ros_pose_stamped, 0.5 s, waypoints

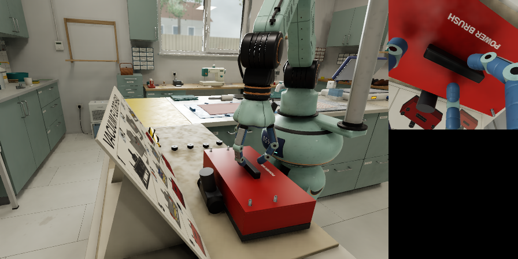R 409 305 120, 0 0 -100, 7 100 0, 65, tips 0 -66 147, 24 14 146, -24 14 147. Base. Camera 690 705 353, -30 -90 -33, -95 31 2
pose: {position: {x: 0.4093, y: 0.3050, z: 0.1199}, orientation: {x: -0.034, y: -0.999, z: -0.001, w: 0.001}}
gripper: {position: 0.0652}
thumb: {thumb_x: 0.0000, thumb_y: -0.0661, thumb_z: 0.1472}
index: {index_x: 0.0240, index_y: 0.0140, index_z: 0.1464}
middle: {middle_x: -0.0243, middle_y: 0.0138, middle_z: 0.1467}
base: {forward: 0.0000, left: 0.0000, turn_left: 0.000}

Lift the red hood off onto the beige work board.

pose: {position: {x: 0.4079, y: 0.3059, z: 0.1026}, orientation: {x: -0.039, y: -0.999, z: -0.001, w: 0.001}}
gripper: {position: 0.0659}
thumb: {thumb_x: 0.0000, thumb_y: -0.0671, thumb_z: 0.1470}
index: {index_x: 0.0241, index_y: 0.0140, index_z: 0.1463}
middle: {middle_x: -0.0245, middle_y: 0.0138, middle_z: 0.1466}
base: {forward: 0.0000, left: 0.0001, turn_left: 0.000}
